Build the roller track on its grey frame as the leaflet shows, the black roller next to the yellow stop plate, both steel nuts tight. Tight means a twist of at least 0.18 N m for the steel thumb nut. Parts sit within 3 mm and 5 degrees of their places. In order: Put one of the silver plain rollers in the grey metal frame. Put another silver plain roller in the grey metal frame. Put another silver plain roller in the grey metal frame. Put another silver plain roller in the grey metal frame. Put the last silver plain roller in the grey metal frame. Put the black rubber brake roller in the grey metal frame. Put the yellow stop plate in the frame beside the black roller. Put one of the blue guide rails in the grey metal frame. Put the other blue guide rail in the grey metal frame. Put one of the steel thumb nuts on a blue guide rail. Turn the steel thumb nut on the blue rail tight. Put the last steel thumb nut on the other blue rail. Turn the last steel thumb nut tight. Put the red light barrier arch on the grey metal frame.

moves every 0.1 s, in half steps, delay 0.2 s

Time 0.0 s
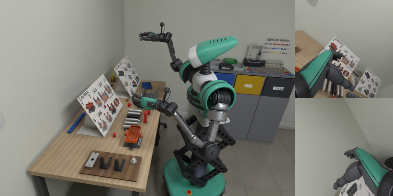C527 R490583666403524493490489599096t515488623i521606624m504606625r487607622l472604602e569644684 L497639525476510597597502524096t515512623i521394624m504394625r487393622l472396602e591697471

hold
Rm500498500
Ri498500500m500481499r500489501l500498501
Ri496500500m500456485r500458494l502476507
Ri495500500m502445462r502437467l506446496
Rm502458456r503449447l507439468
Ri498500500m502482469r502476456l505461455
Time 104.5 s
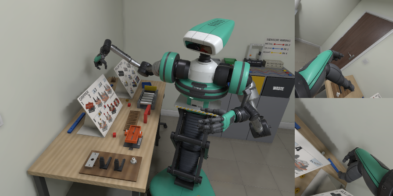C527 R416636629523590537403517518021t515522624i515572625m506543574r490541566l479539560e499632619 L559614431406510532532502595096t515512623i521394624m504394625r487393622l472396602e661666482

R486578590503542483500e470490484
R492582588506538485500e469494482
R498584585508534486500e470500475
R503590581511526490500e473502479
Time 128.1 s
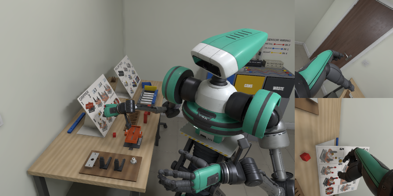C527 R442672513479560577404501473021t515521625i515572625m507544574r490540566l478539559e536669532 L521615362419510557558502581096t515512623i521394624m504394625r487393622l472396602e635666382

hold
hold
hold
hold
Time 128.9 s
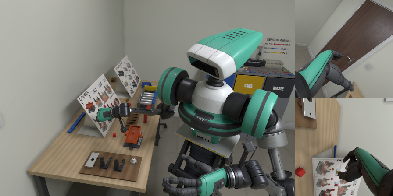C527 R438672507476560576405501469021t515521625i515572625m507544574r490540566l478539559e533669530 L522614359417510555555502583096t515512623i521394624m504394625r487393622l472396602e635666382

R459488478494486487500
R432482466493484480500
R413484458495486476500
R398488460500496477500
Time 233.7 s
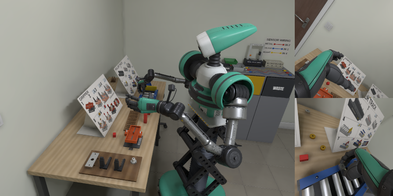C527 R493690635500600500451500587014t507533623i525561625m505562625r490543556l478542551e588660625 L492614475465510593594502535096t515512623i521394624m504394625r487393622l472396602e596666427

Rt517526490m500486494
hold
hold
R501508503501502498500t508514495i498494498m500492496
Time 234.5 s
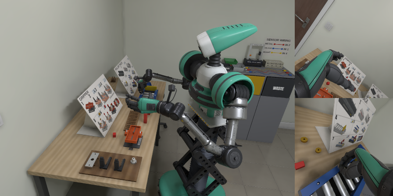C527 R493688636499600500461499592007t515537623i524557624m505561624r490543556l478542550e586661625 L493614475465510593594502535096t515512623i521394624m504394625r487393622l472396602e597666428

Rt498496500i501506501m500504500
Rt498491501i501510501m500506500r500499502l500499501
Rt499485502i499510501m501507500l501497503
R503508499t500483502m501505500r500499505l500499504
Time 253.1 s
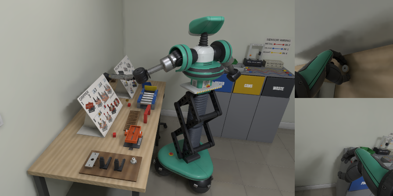C527 R641659780476579556552461576036t515521624i524573625m506573625r490540566l479539560e698663680 L398708637500600500596500527040t515481625i524426625m506426625r490460566l479461560e492637597

Lm501500500
Lt500494500i500506500m501505500
Lt500488500i500511500m500511500
Lt500487500i500512500m500512500
Lt501494499i500502500m500502500
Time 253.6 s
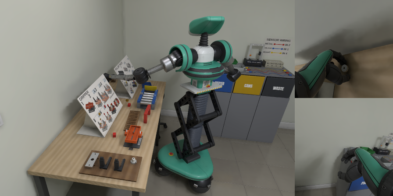C527 R641659780476579556552461576036t515521624i524573625m506573625r490540566l479539560e698663680 L398708637500600501596500527037t515480625i524429625m507428625r490460566l479461560e492637598

Lt501486496i499506498m500505498r500500498l500500498
Lt502480493i499508497m499508496r500500497l500500497
Lt502480494i499510497m499510496
Lr500500497l501500497
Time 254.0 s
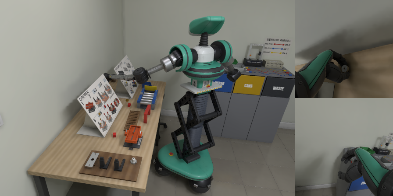C527 R641659780476579556552462576036t515521624i524573625m506573625r490540566l479539560e698663680 L398708637500600501596500527019t515471624i523437625m506436625r490460565l479461559e492637598

Lr500500497
Ll501499498
Lr500500497l500500498
L500500500
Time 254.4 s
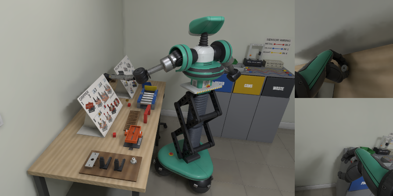C527 R641659780476579556552461576036t515521624i524573625m506573625r490540566l479539560e698663680 L398708637500600500596500527017t515469624i524438625m506436625r490460561l479460555e492637598

L502490501498500499500r500499497l500500498
L502474501499500497500
L506454501499502495500t501489497i499505499m500506498l500499498
L510444503501502491500r500499499
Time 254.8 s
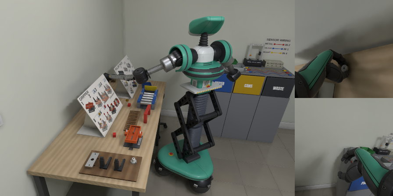C527 R641659780476579556552461576036t515521624i524573625m506573625r490540566l479539560e698663680 L398706637501600500596499527017t515469624i524438625m506436625r490459558l479460553e491637597

L513440505499504490500
L512442507499504490500t501487496i499507498m500508497r499499499l500499499
L514442508497506489500t501489497i499506498m500507498r499499499
L514440508498506492500l500499499
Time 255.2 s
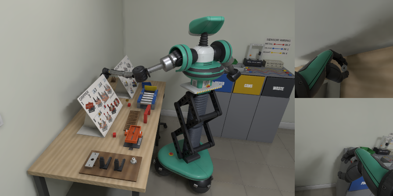C527 R641659780476579556552461576036t515521624i524573625m506573625r490540566l479539560e698663680 L401695638507600499597494525018t515469624i524438625m506436625r490458557l478459552e490632594

L517432510497506493500r500499499
L522424511496506495500
L527410514495508497500t501486496i499506498m500507497e493456480
L530398513493508500500t501484495i499507497m500508496
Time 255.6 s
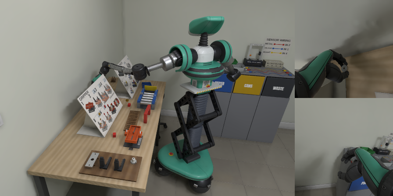C527 R641659780476579556552461576036t515521624i524573625m506573625r490540566l479539560e698663680 L404682640511599497597490521018t515470624i524438625m506436625r490457556l478458551e489627591

L538392511493508503500t501482494i499508497m500509496
L544390508493508503500
L552392498493506503500
L560396494495504504500
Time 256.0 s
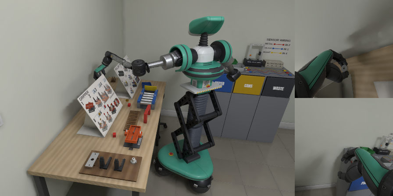C527 R641659780476579556552461576036t515521624i524573625m506573625r490540566l479539560e698663680 L411661642509599492598493516017t514469624i524439624m507436625r490457556l478458551e489616585

L571412486495500504500
L584430480495498504500
L596460476496494502500
L604488474499492502500t503483495
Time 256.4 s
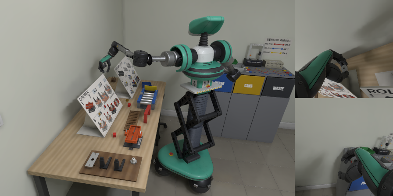C527 R641659780476579556552461576036t515521624i524573625m506573625r490540566l479539560e698663680 L425644639505599488599497516017t514469624i524439624m507436625r490457556l478458551e493593576

L607522477502492501500
L604544485503492502500
L599564498508494502500
L592572510511496502500
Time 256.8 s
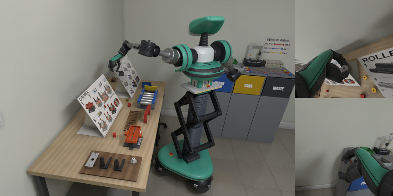C527 R641659780476579556552461576036t515521624i524573625m506573625r490540566l479539560e698663680 L445646635503599488598500521017t514469624i524439624m507436625r490457556l478458551e503579569

L582578519513498501500t503485496i499506499m499508497
L572578524512500500500t502487496i499505499m499507497
L557568525511502502500t502488497
L542550520509502501500
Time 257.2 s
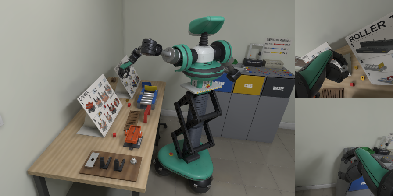C527 R641659780476579556552461576036t515521624i524573625m506573625r490540566l479539560e698663680 L462661638501600496597500522017t515469624i524438625m506436625r490457556l478458551e503580568

L522526511
hold
hold
hold
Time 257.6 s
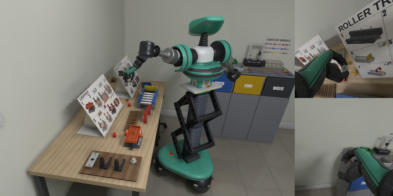C527 R641659780476579556552461576036t515521624i524573625m506573625r490540566l479539560e698663680 L468667641500600500598500522018t515470624i524438625m506436625r490457556l478458551e501582570

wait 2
B499498501
B494494505
B486488511
L505496499 B478482517
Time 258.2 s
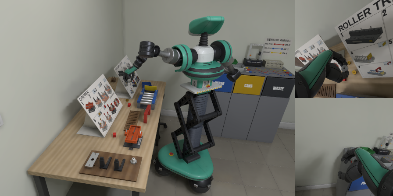C527 R641659780476579556552461576036t515521624i524573625m506573625r490540566l479539560e699663680 L468668641501600500598499522018t515470624i524438625m506436625r490457556l478458551e502582569

B472476521
B467471525
B463467529
B461465531
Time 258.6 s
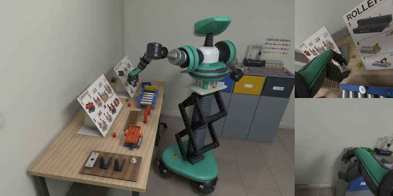C527 R646659776473579555548461579036t515521624i524573625m506573625r490540566l479539560e709663680 L481667628501600500596499527018t515470624i524438625m506436625r490457556l478458551e519582558

B460465531
B461466530
B463468529
B468472526
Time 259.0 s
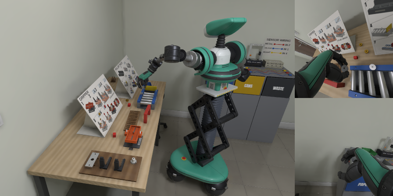C527 R653659772468579552541461583036t515521624i524573625m506573625r490540566l479539560e724663682 L502667610500600500594500535018t515470624i524438625m506436625r490457556l478458551e545582544

B473477521
Lt500488496m500506498 B480483515
B487489510
hold
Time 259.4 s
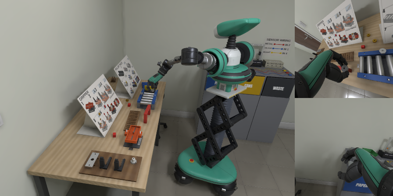C527 R659659770465579550536462585036t515521624i524573625m506573625r490540566l479539560e735663684 L517667599500600500591500541018t515470624i524438625m506436625r490457556l478458551e564582535

hold
hold
hold
hold
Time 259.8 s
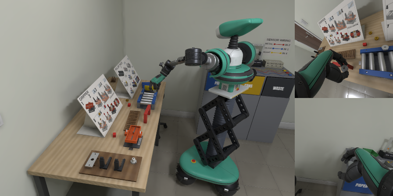C527 R658659769465579550535461585036t515521624i524573625m506573625r490540566l479539560e736663684 L518668597500600500591499542018t514470624i524438625m506436625r490457556l478458551e567582534

hold
hold
Lt502488497
hold
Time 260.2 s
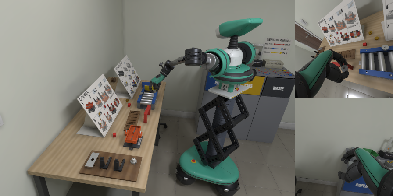C527 R659659769465579550535461585036t515521624i524573625m506573625r490540566l479539560e736663684 L519667597500600500591500542018t514470624i524438625m506436625r490457556l478458551e567582534

hold
L503508518500502500500
L504520540500506500500
L507536567503508499500
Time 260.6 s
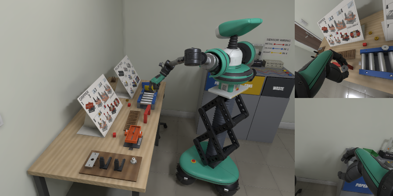C527 R659659769465579550535461585036t515521624i524573625m506573625r490540566l479539560e736663684 L519668598500600500591500541018t515470624i524438625m506436625r490457556l478458551e566583535

L505544585503510499500
L508548596503512499500
L509548594502512501500
L512544586502510501500t502486496i498507498m500507497
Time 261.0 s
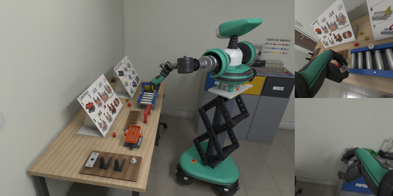C527 R658659769465579550535461585036t515521624i524573625m506573625r490540566l479539560e736663684 L520676614501600501594498535018t515470624i524438625m506436625r490457556l478458551e555603541

L511540576499508502500t503484495m500508496
L507532555499506502500t502486496m500507497
L503524534499506502500t502484495m499508497
L501514514499504502500t502486496i499506498m499507498
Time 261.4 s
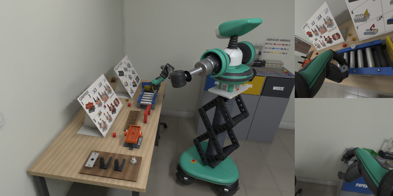C527 R659659769465579550535461585036t515521624i524573625m506573625r490540566l479539560e736663684 L522684629501600501596499529018t515470624i523438625m507436624r490457556l478458551e551625551

Lt502488497m500506498
hold
Lt501488497
hold
